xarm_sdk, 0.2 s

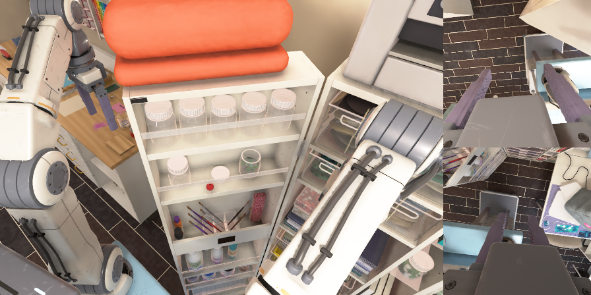R 581 -202 251, 5 0 -100, 6 -100 0, 33. L 495 355 265, 0 0 -100, 0 -100 0, 80. Camera 301 -180 680, 54 43 -73, 64 -77 2
right.set_servo_cartesian([581.3, -201.8, 251.2, 179.9, -3.1, 3.5])
right.set_gripper_position(349)
left.set_servo_cartesian([495.2, 354.8, 265.4, -180.0, 0.0, 0.0])
left.set_gripper_position(850)

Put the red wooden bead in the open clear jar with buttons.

right.set_servo_cartesian([611.2, -171.1, 212.8, 180.3, -12.3, 14.0])
left.set_servo_cartesian([495.1, 354.6, 265.5, -180.0, 0.0, 0.0])
